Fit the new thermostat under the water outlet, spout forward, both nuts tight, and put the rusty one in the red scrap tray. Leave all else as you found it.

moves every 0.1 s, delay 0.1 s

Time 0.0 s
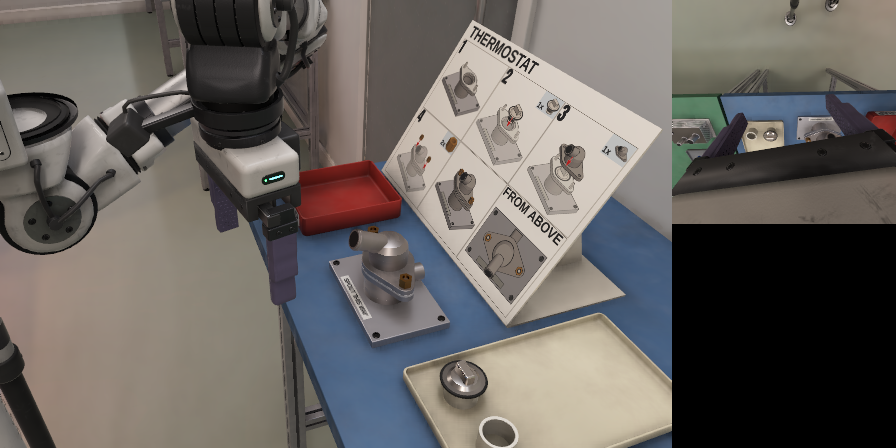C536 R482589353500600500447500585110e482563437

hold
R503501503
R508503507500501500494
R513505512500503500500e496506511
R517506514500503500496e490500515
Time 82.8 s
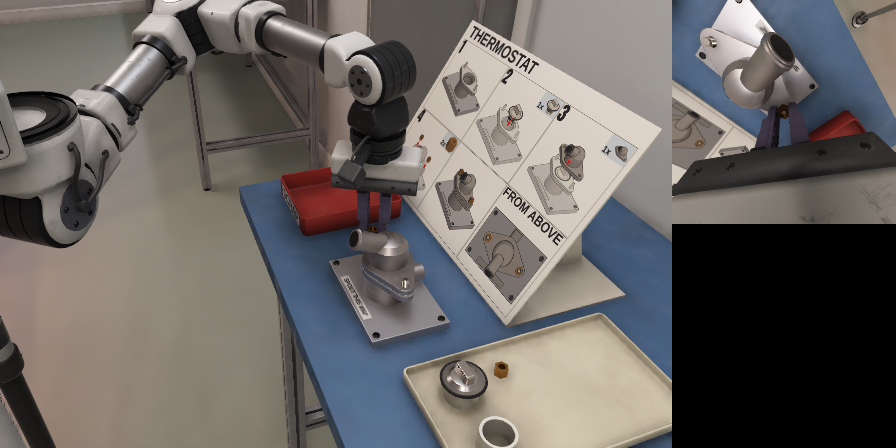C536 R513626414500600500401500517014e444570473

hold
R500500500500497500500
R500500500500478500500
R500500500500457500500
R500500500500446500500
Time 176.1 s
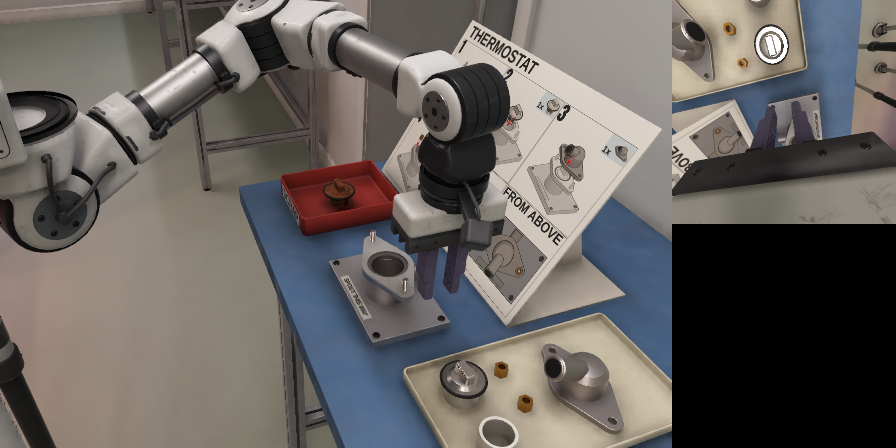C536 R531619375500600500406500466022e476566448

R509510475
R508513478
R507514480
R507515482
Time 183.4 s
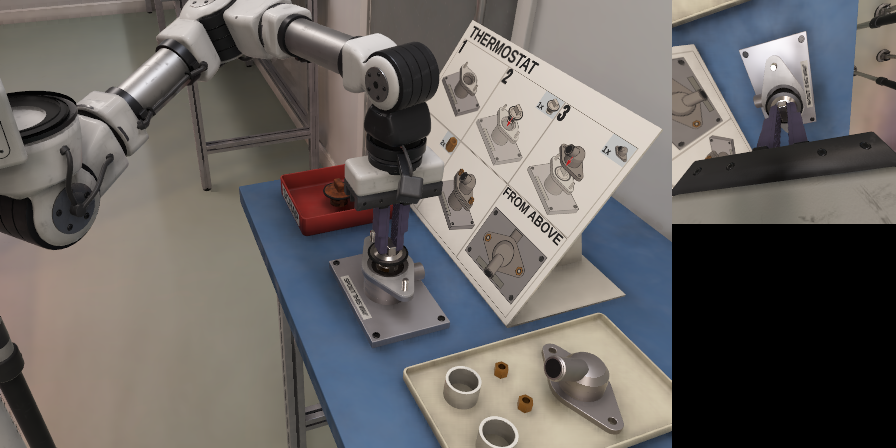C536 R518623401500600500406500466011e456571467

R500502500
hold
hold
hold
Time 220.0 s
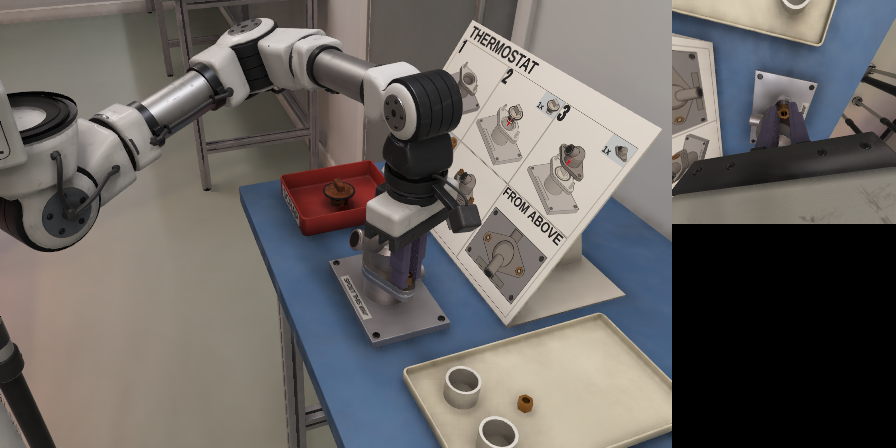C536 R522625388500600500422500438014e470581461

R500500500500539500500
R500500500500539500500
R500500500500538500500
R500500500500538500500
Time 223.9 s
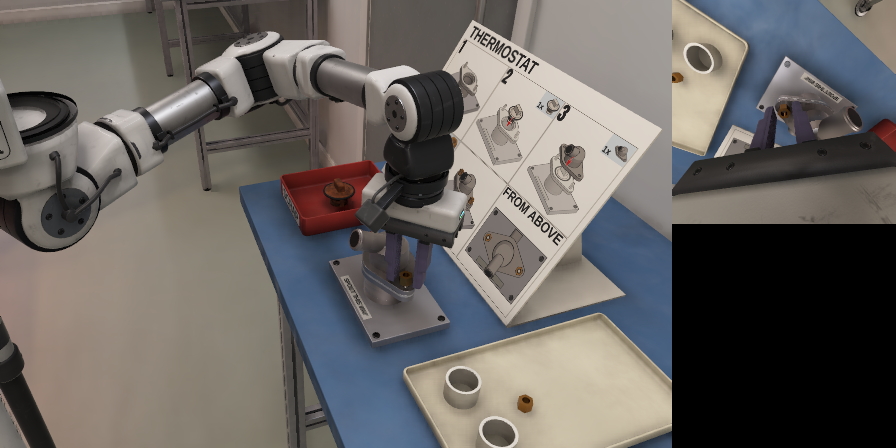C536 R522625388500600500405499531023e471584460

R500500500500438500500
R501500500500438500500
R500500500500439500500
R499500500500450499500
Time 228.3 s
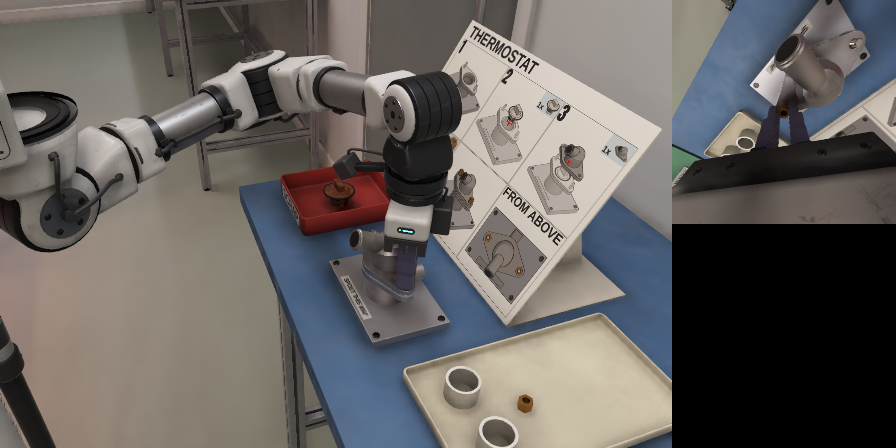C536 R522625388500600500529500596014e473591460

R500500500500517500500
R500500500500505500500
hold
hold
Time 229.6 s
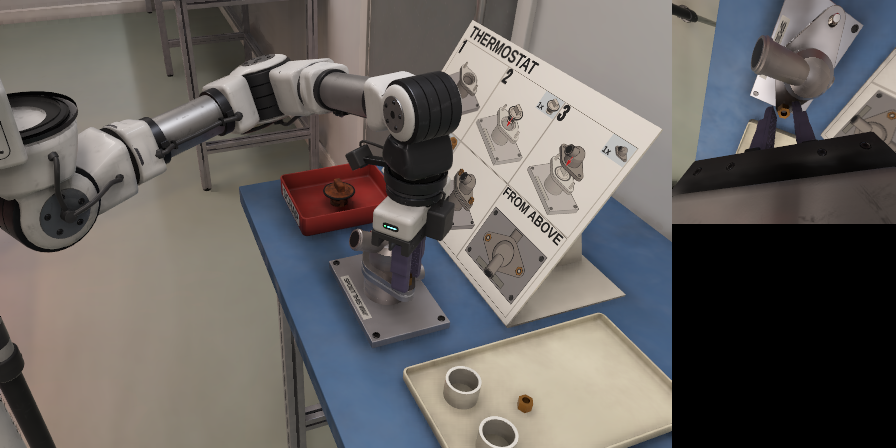C536 R522625388500600500550500586023e473592460

R500500500500465500500
R500500500500446500500
R500500500500440500500
R500500501500439500500
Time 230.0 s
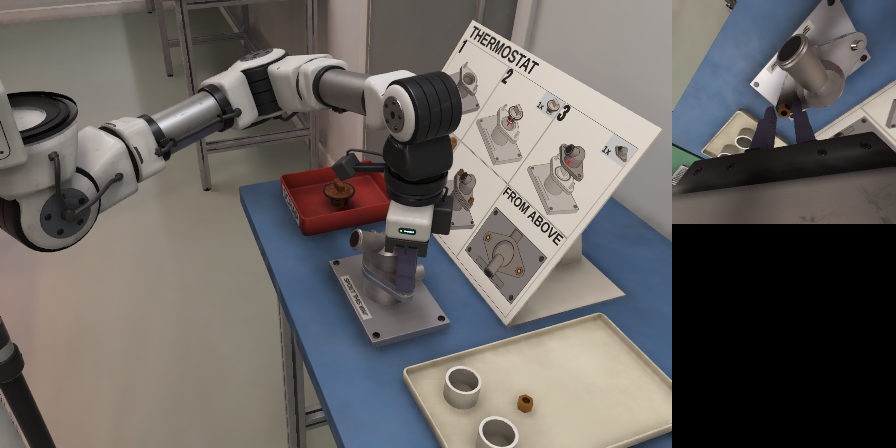C536 R522625388500600500509500600023e473590460

R500500500500439500500
R499500500500438500500
R499500500500438500500
R500500500500439500500
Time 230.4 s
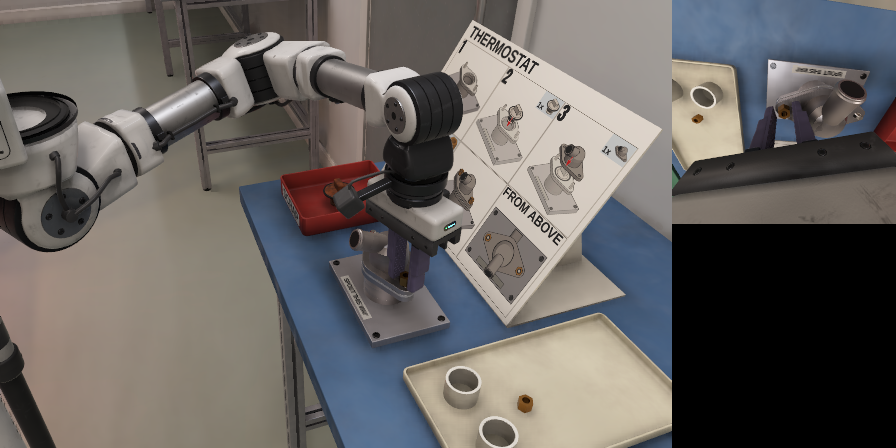C536 R522625388500600501428499569023e471584460

R500500500500439500500
R500499500500439499500
R500500500500439499500
R500500500500438500500
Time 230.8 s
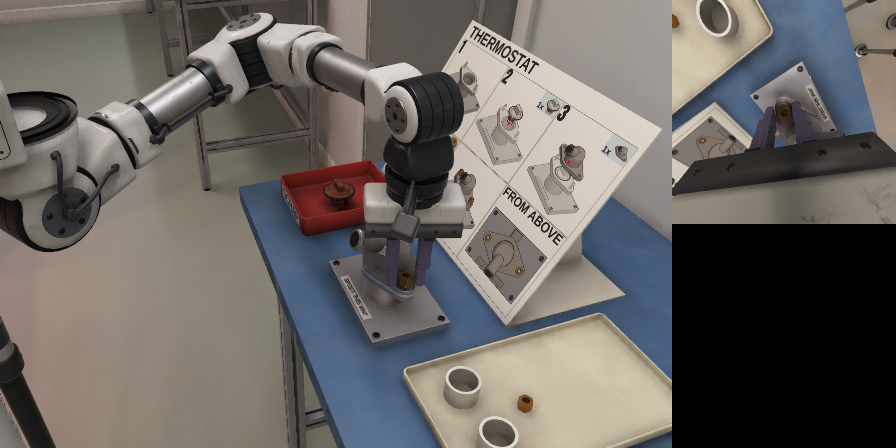C536 R522625388500600501401500487023e469577460

R500500500500438500500
R500500500500450500500
R500500500500474500500
hold
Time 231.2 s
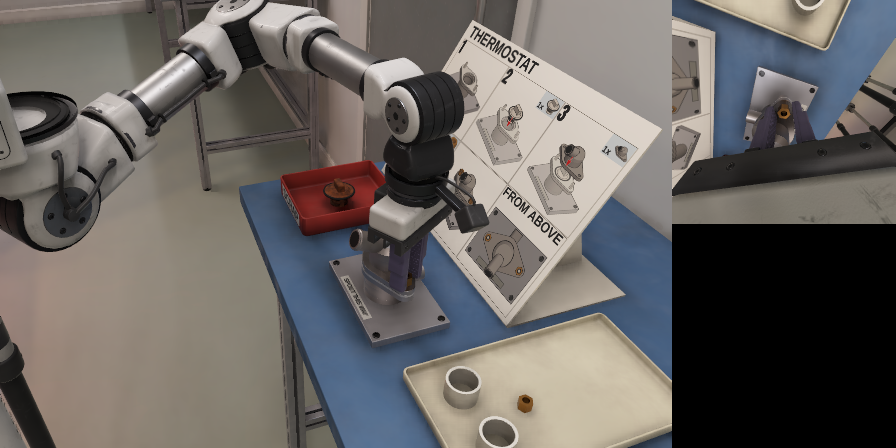C536 R522625388499600501444500417023e467569459

hold
R500500500500500500500
hold
hold
R500500500500500500494
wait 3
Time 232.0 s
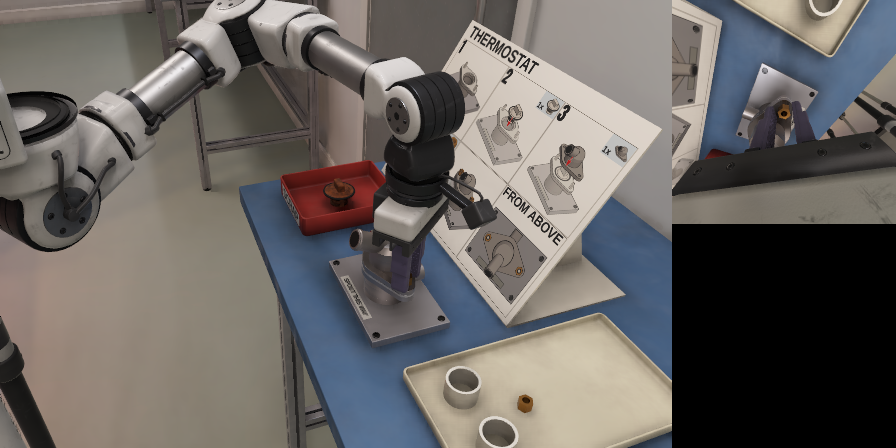C536 R522625388499600500450500413023e467569459

R500500500500500500494
hold
R500500500500500500495
hold
R500500500500500500495
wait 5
R500500500500508500500
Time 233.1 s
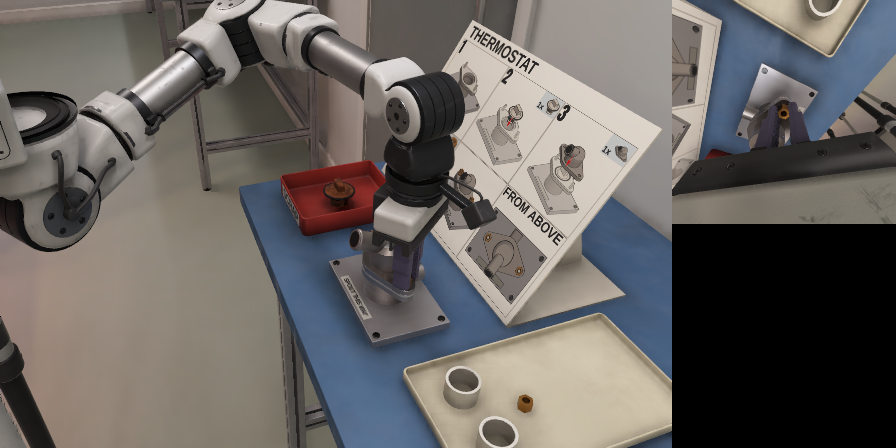C536 R522625388499600500450500414014e467569459

R500500500500523500500
R500500500500536500500
R500500500500540500500
R500500500500541500500
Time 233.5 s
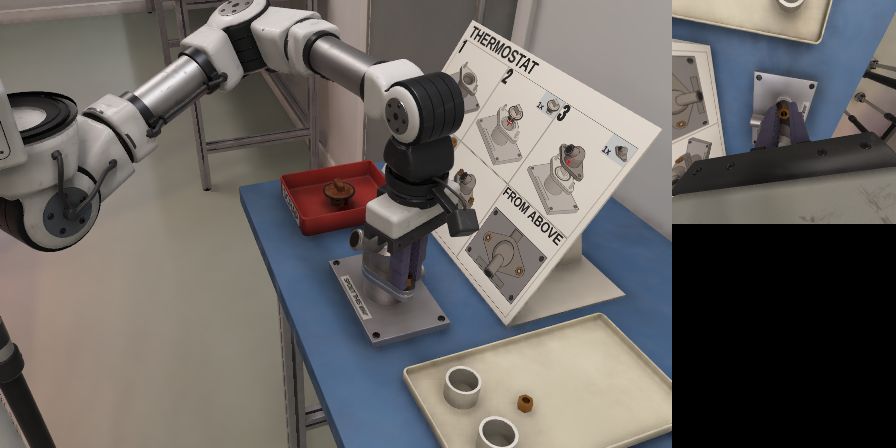C536 R522625388499600501422500438014e467572459

R500500500499541500500
R500500500499541500500
R500500500500540500500
R500500500500540500500
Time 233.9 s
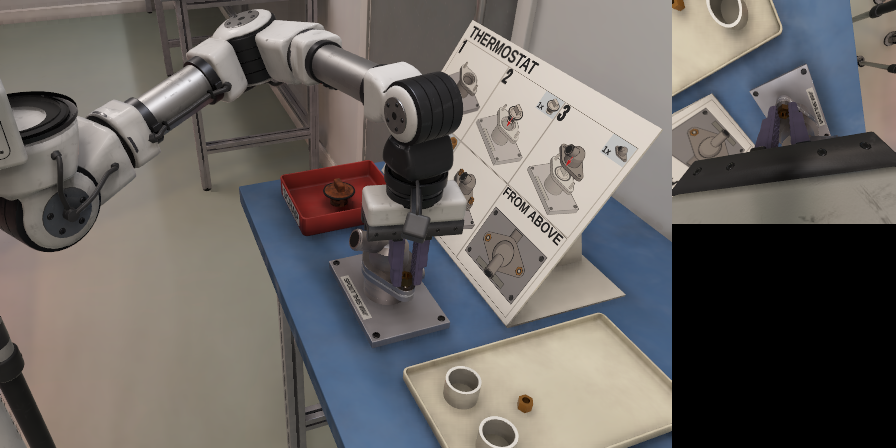C536 R522625388500600500400500493014e469577460

R500500500500541500500
R500500500500541500500
R500500500500541500500
R500500500500541500500
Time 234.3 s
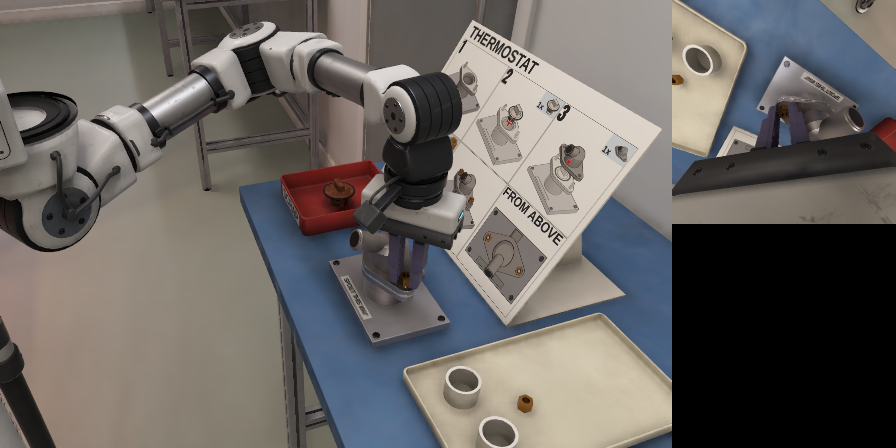C536 R522626388500600500413500550014e470581461

R500500500500541500500
R500500500500540500500
R500500500500540500500
R500500500500541500500
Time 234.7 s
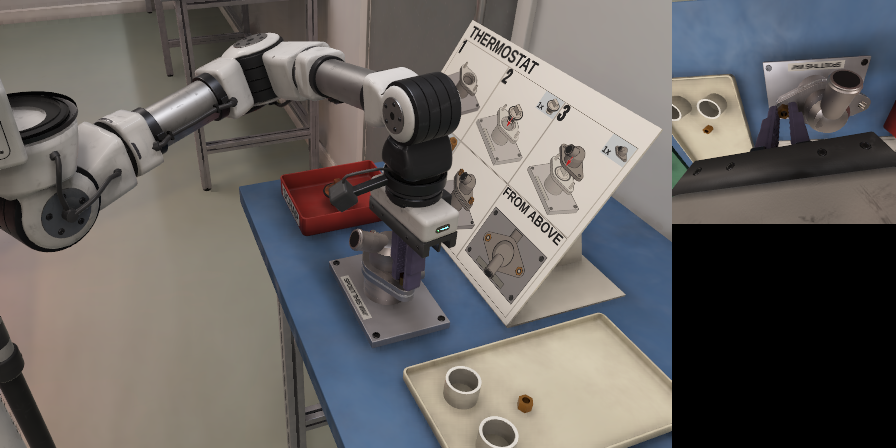C536 R522626388500600500463500593014e471586461

R500500500500541500500
R500500500500541500500
R500500500500541500500
R500500500500541500500
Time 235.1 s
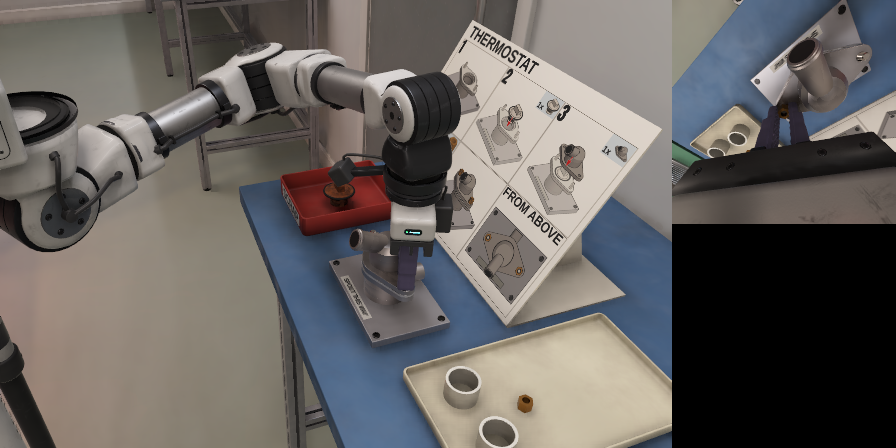C536 R522626388500600500515500599014e472588460

R500500500500533500500
R500500500500517500500
hold
hold
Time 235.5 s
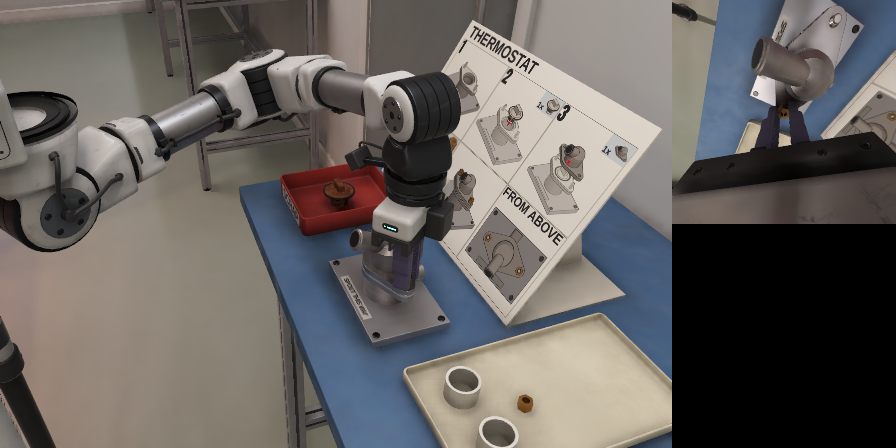C536 R522626388500600500550500586014e472591460

R500500500500500500514
R500500500500500500509
hold
hold
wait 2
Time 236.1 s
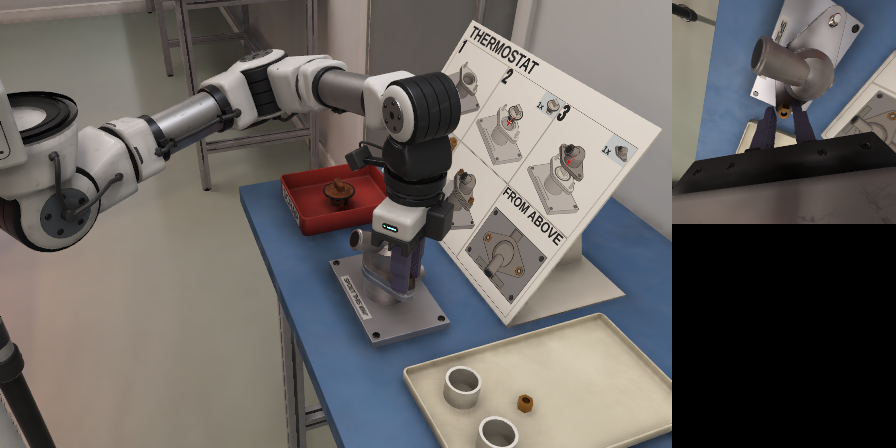C536 R522626388500600500550500586023e472591460

hold
R500500500500489500500
R500500500500465500500
R500500500500447500500
R500500500500440500500
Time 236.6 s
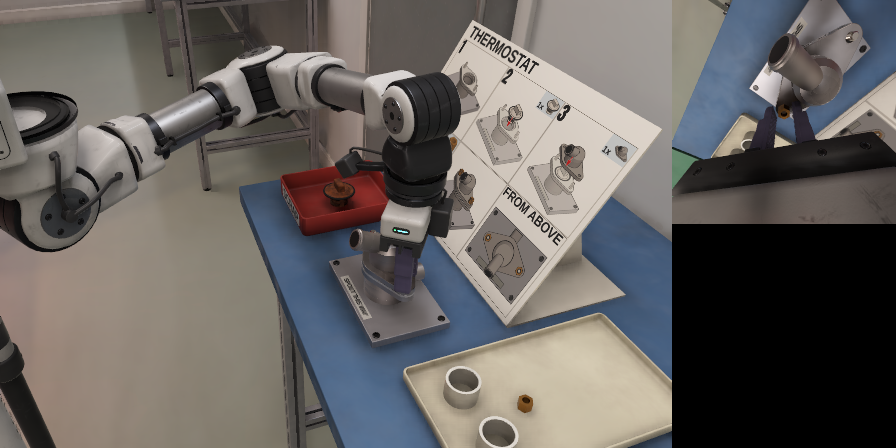C536 R522626388500600500520500598023e472589460

R500500500500439500500
R500500500500438500500
R500499500500438500500
R500500501500439500500
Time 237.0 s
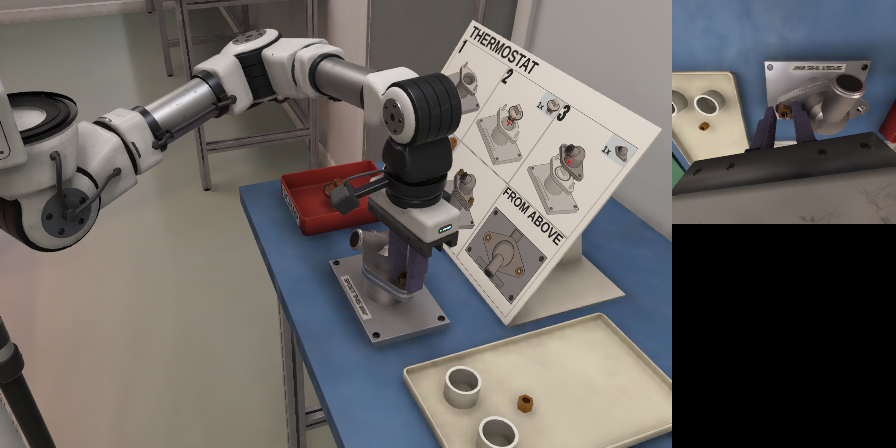C536 R522626388500600501436500577023e471584461

R500500501500439500500
R500500500500438499500
R500500500500438500500
R500500500500439500500
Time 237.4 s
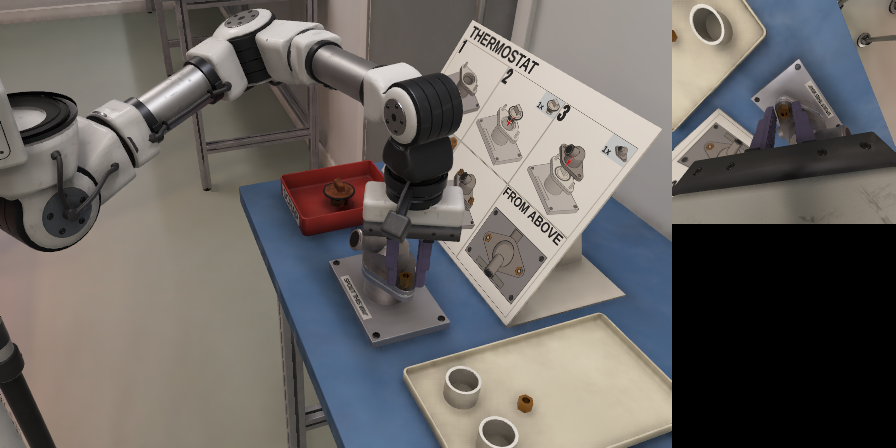C536 R522626388500600501400500497023e469577460

R500500500500439500500
R500499499500439499500
R500499500500450500500
R500500500500473500500
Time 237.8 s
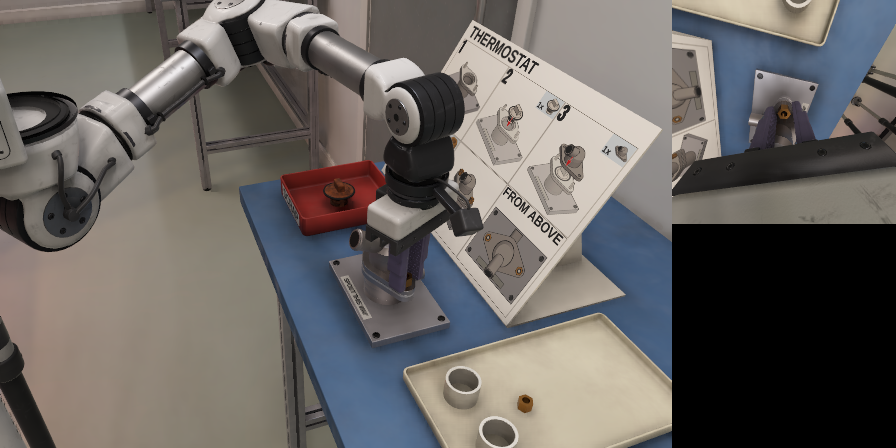C536 R522626388500600501438500421023e467569459

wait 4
R500500500500500500494
hold
hold
hold
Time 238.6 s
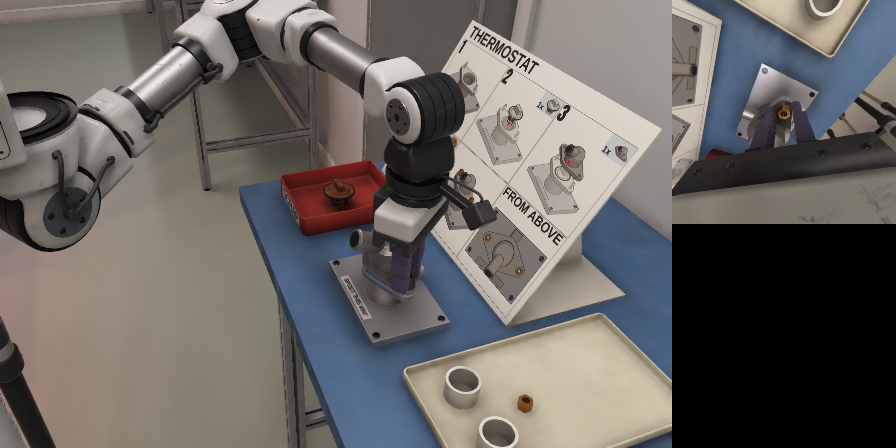C536 R522626388499600501450500413023e466566458

hold
R500500500500500500494
hold
R500500500500500500495
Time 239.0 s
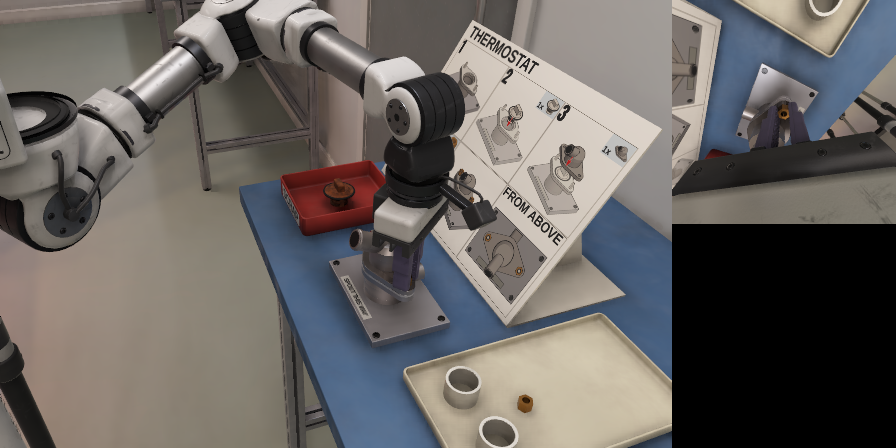C536 R522626388499600501450500413014e466566458

hold
R500500500500500500495
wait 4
R500500500500508500500
R500500500500523500500
R500500500500536500500
R500500500500540500500
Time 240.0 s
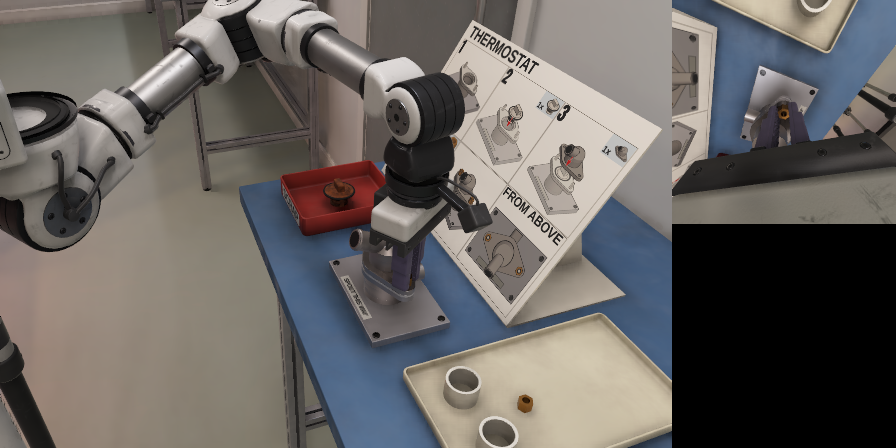C536 R522626388499600501438500422014e466568459

R500500500500541500500
R500500500500541500500
R500500500500541500500
R500500500500540500500
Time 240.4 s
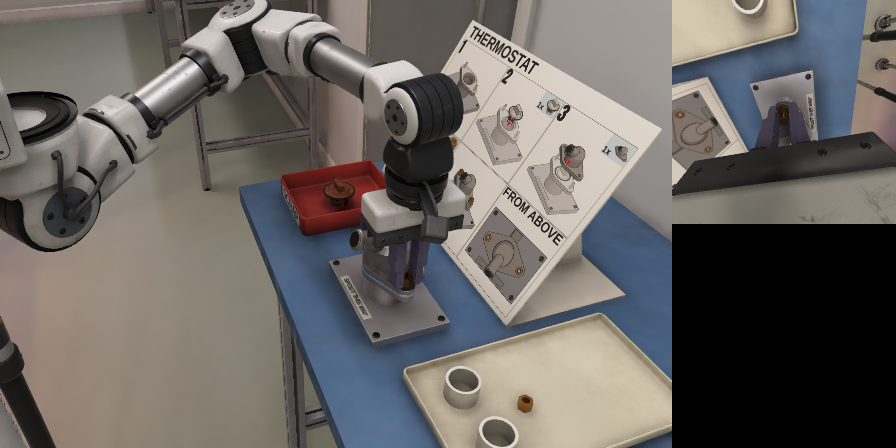C536 R522626388500600501404500470014e468573460

R500500500500540500500
R500500500500541500500
R500500500500541500500
R500500500500541501500
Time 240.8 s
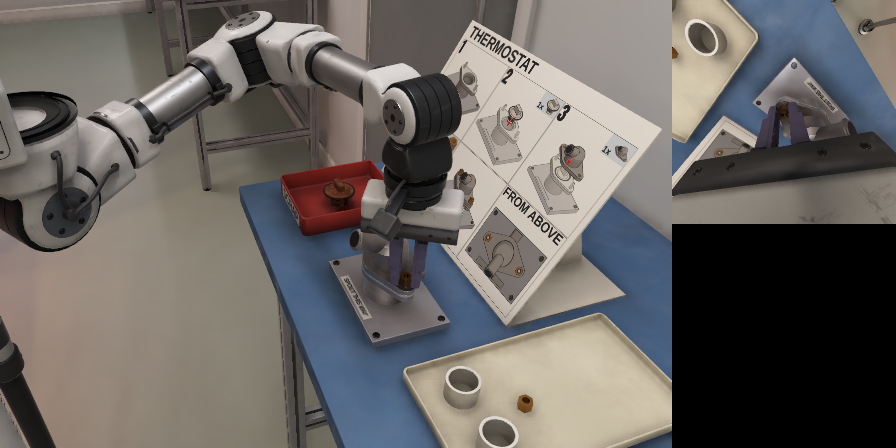C536 R522626388500600501404500529014e469578460

R499500500500541500500
R499500500500541500500
R500500500500540501500
R500500500500540501500
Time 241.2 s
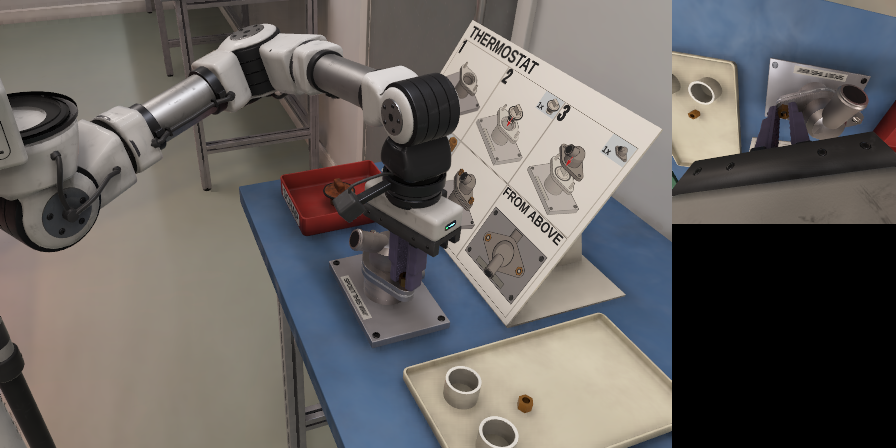C536 R522626388501600501438500578014e470582461

R500500500500541500500
R500500500500541500500
R500500500500541500500
R500500500500541500500
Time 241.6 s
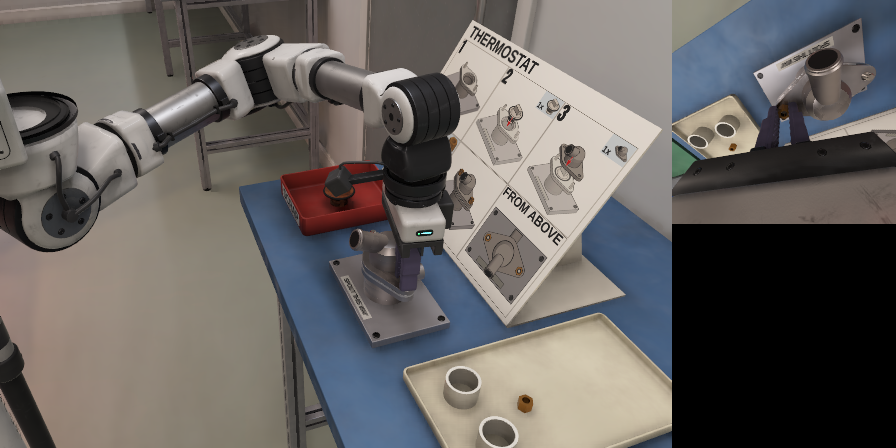C536 R522626388501600500500500600014e471587461

R500500500500541500500
R500500500500533500500
R500500500500517500500
R500500500500505500500
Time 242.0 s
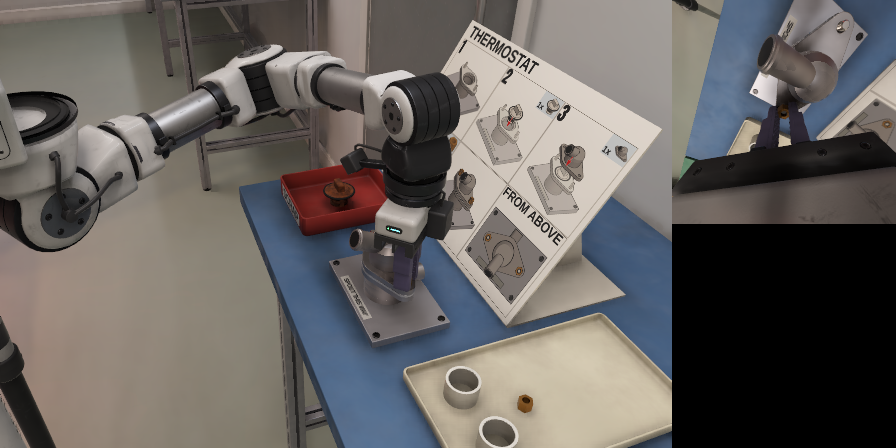C536 R522626388501600500546500589014e472589461

hold
hold
R500500500500500500514
R500500500500500500509
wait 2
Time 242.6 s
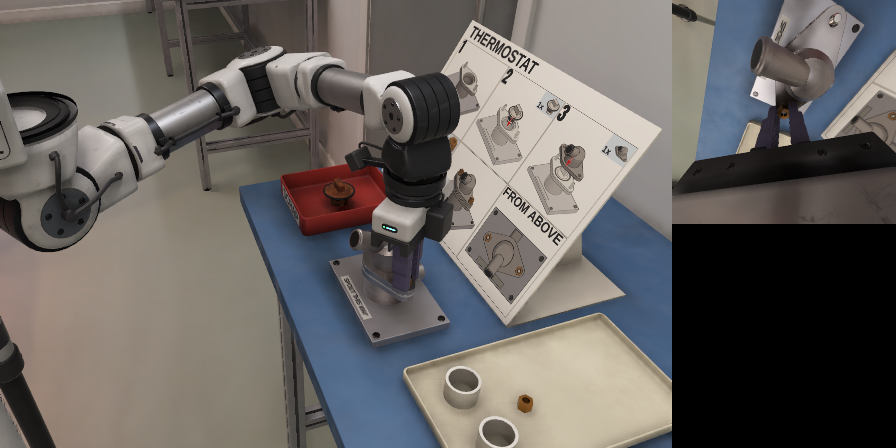C536 R522626388501600500550500586018e472590461

hold
hold
hold
R500500500500489500500
R500500500500465500500
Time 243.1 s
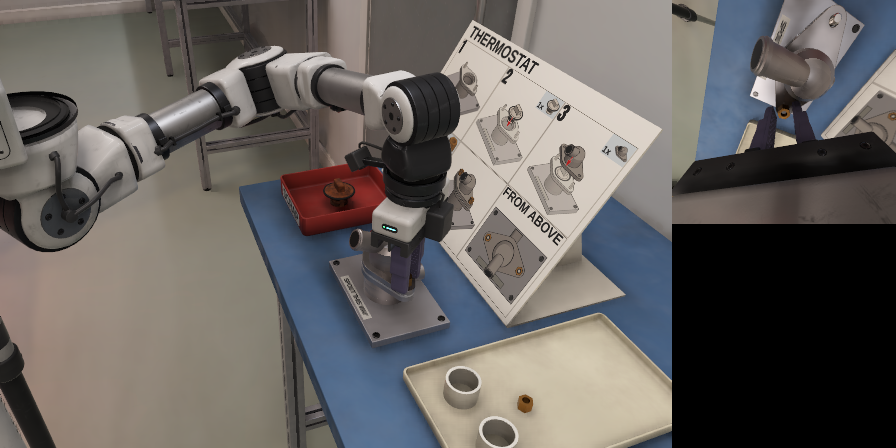C536 R522626388501600500550500586023e472590461

R500500500500447500500
R500500500500440500500
R500500500500439500500
R500500501500438500500
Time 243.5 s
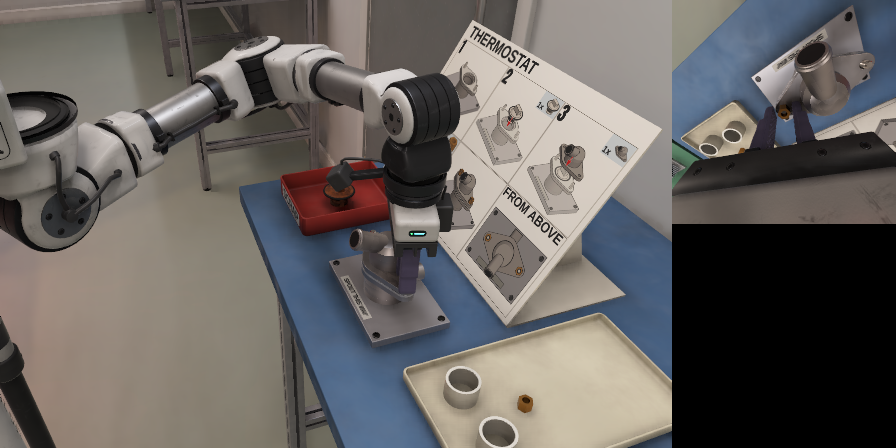C536 R522626388501600500487500599023e471585461

R500500501500438500500
R500500500500438500500
R500500500500439500500
R500500500500439500500
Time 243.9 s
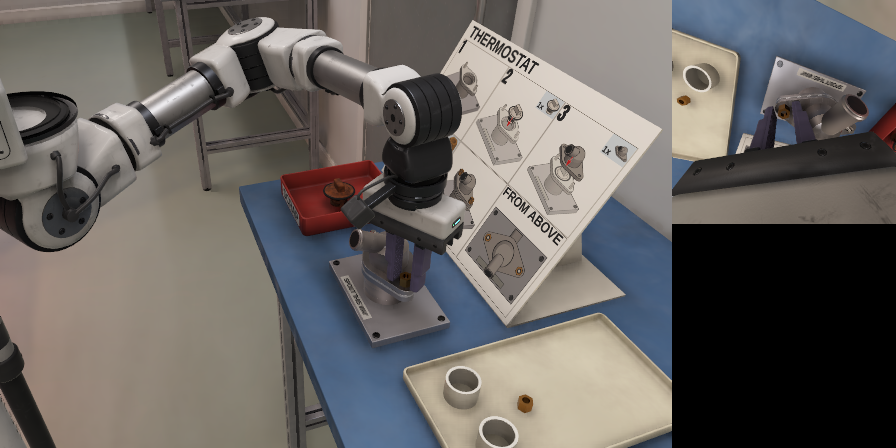C536 R522626388500600501414500551023e469579460

R500499500500439499500
R500500500500439499500
R499500500500439500500
R500500500500438500500
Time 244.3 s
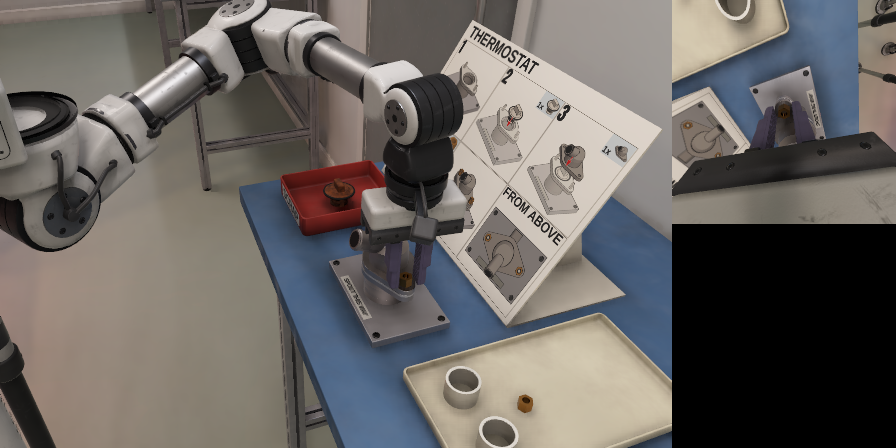C536 R522626388500600501406500465023e467571459

R500499500500449500500
R500500500500473500500
R500500500
hold
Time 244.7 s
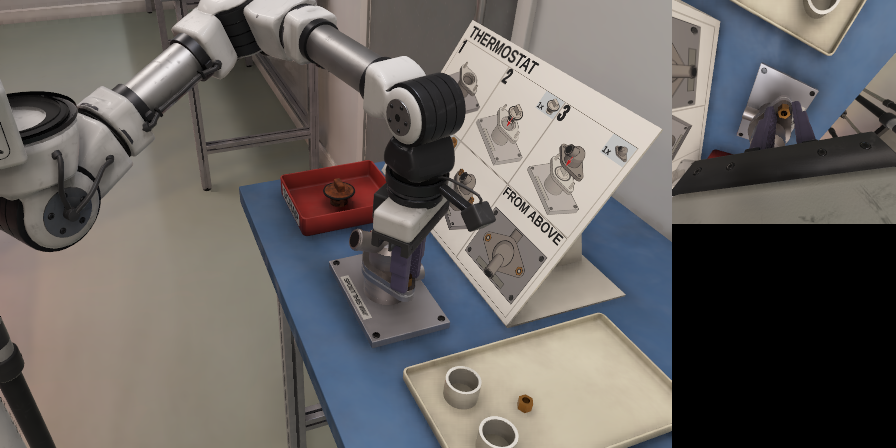C536 R522626389499600501450500413023e466565458

hold
hold
R500500500500500500494
hold
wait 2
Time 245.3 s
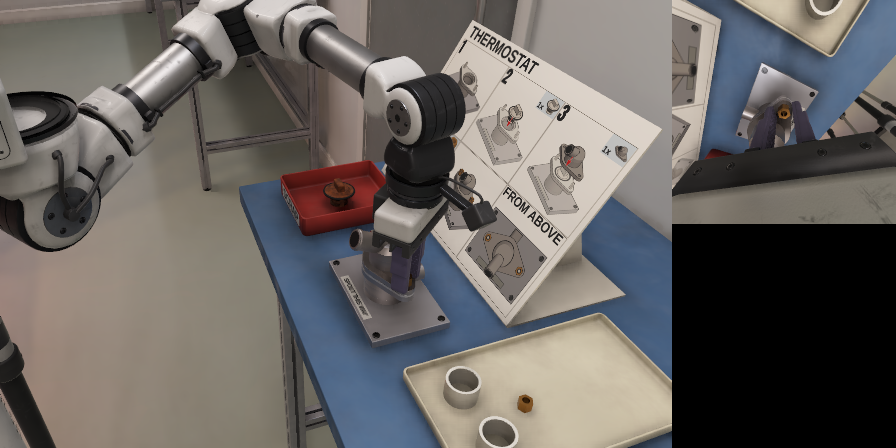C536 R522626388499600501450500413023e466565458

R500500500500500500494
hold
R500500500500500500495
hold
R500500500500500500495
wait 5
R500500500500508500500
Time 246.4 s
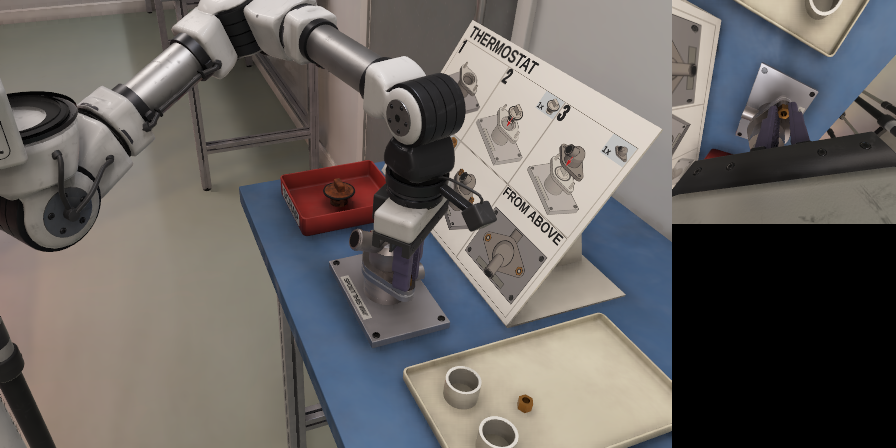C536 R522626388499600501450500413014e466565458

R500500500500523500500
R500500500499536500500
R500500500499540500500
R500500500500541500500
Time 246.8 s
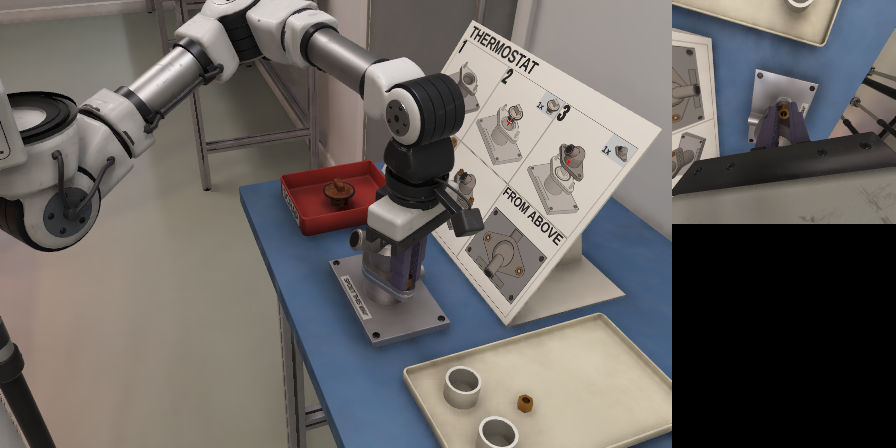C536 R522626388499600501427500432014e466568459

R500500500500541500500
R500500500500541500500
R500500500500540500500
R500500500500540500500
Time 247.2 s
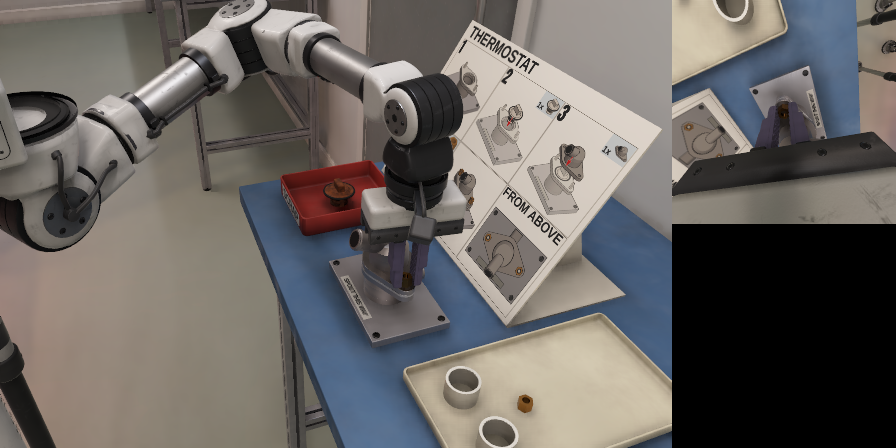C536 R522626388500600501401500485014e468573460

R500500500500541500500
R500500500500541500500
R500500500500541500500
R500500500500541500500
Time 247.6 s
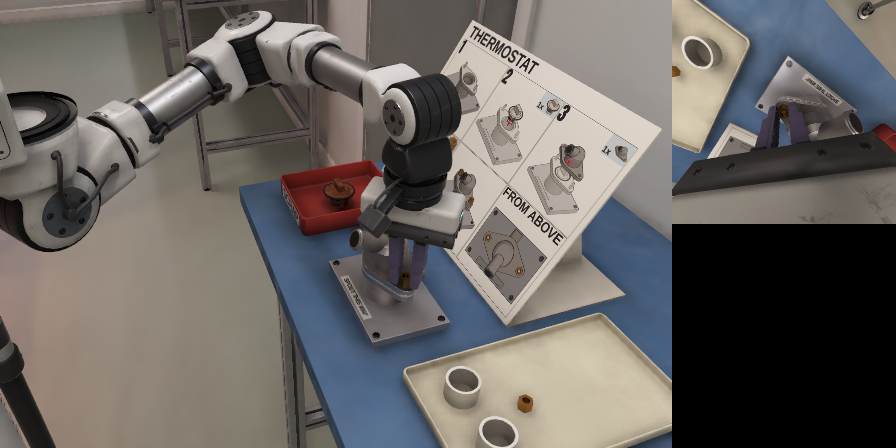C536 R522626388501600501410500543014e469578460

R500500500500541500500
R500500500500540501500
R500500500500540501500
R500500500500541500500
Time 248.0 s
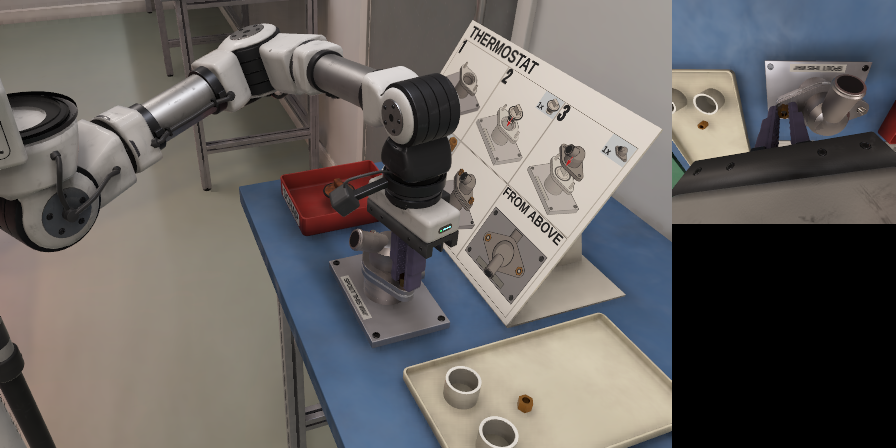C536 R522626388501600501450500586014e470582461

R500500500500541500500
R500500500500541500500
R500500500500541500500
R500500500500541500500
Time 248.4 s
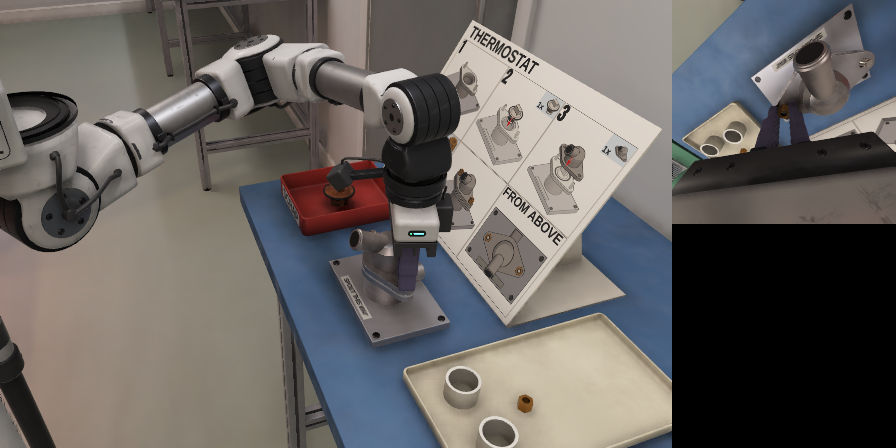C536 R522626388501600500507500600014e471586461

R500500500500533500500
R500500500500517500500
R500500500500505500500
hold
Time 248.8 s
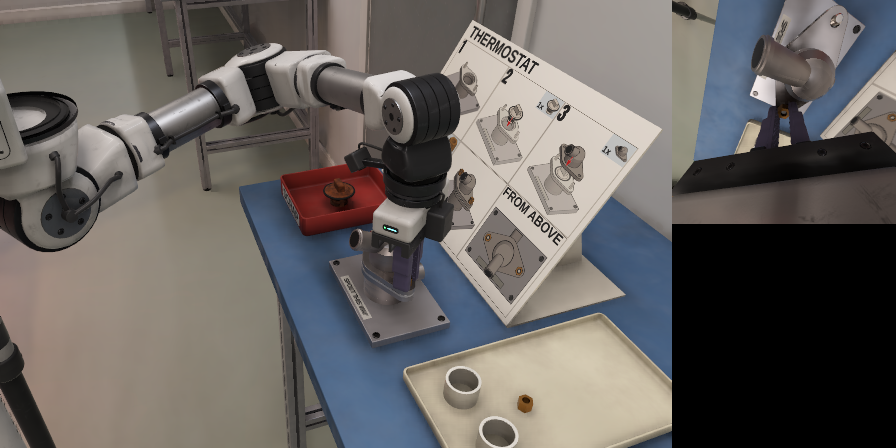C536 R522626388501600500550500587014e472589461

hold
R500500500500500500514
R500500500500500500509
hold
hold
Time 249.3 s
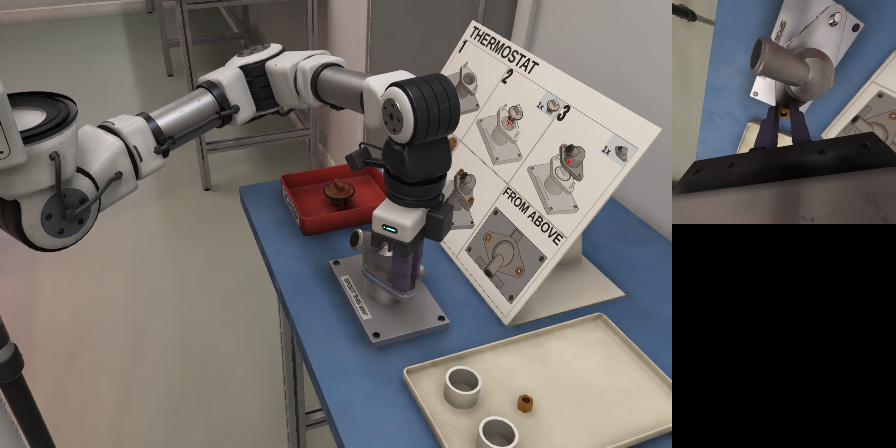C536 R522626388501600500551500586024e472589461

hold
hold
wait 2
R500500500500489500500
R500500500500465500500
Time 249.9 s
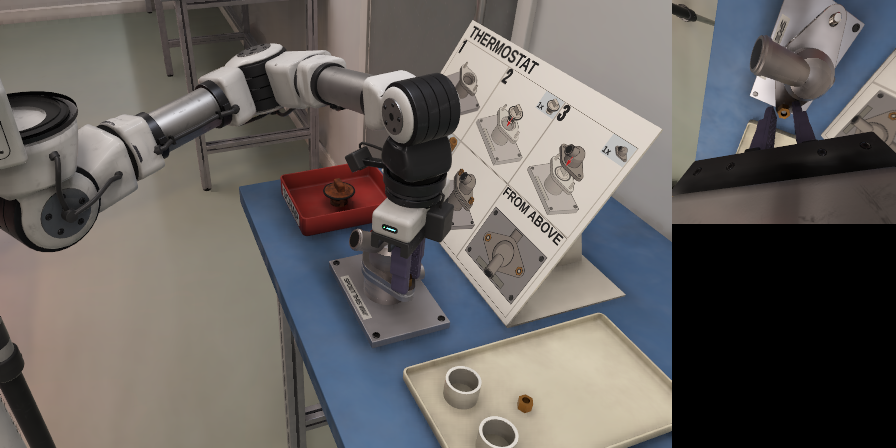C536 R522626388501600500551500586023e472589461

R500500500500447500500
R500500500500440500500
R500500500500438500500
R500500501500438500500
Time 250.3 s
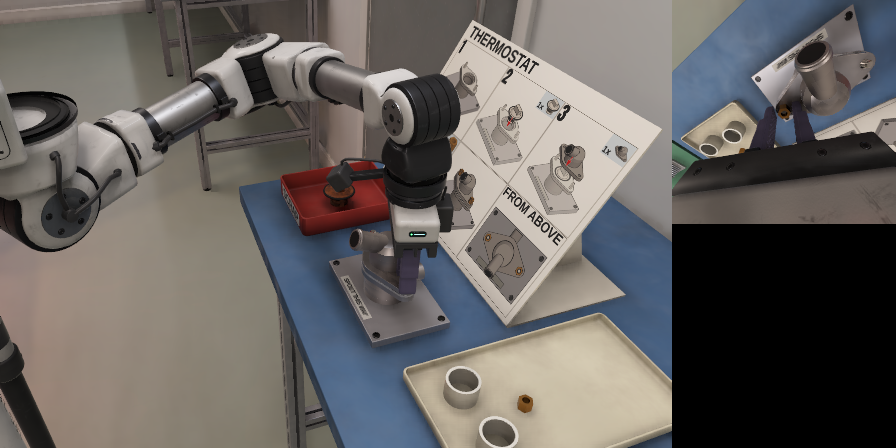C536 R522626388501600501476500597023e470583461

R499500501500439500500
R500499500500439500500
R500500500500438500500
R500500500500438499500
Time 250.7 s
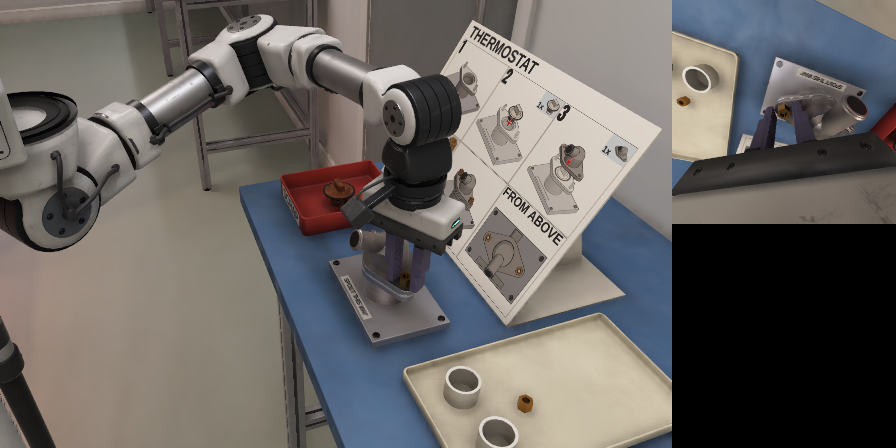C536 R522626388500600501409499542023e469576460

R500500500500439499500
R500500500500439500500
R500500500500439500500
R500500500500439500500
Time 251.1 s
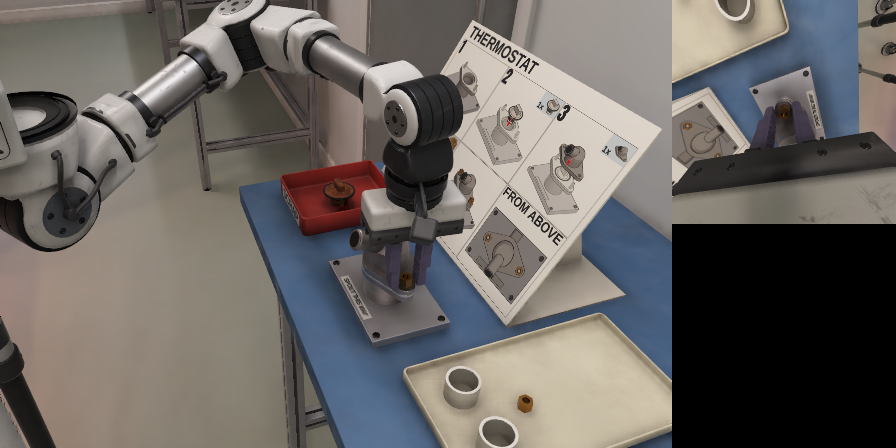C536 R522626388499600501406500465023e467570459

R499499500500450500500
R500499500500473499500
hold
hold
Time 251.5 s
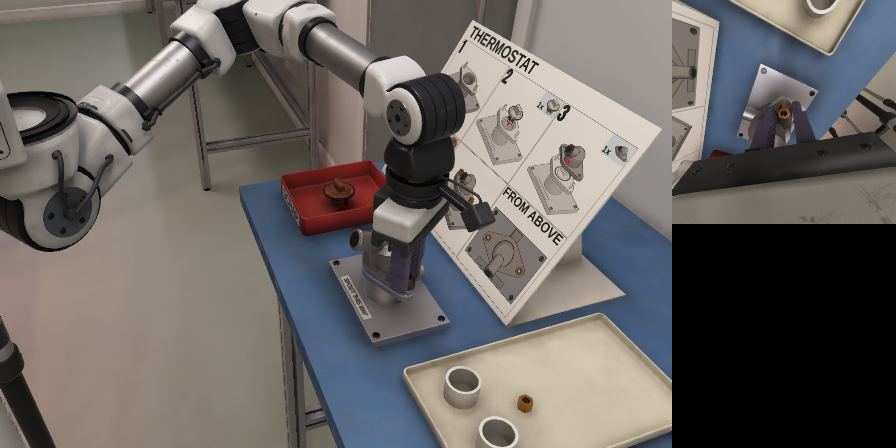C536 R522626388499600501449500414023e465563457

hold
hold
R500500500500500500494
hold
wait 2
